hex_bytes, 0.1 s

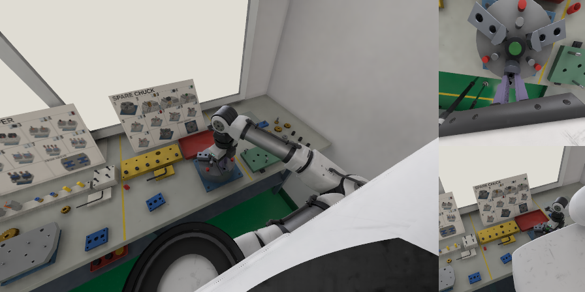R 16 499 349, 0 100 0, 67 0 74, 13. Base. Head -26 49. Camera 1477, 0 75 66, 100 0 0

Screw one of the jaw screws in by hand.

8008008007FE7FF8C8FF7800800800800800
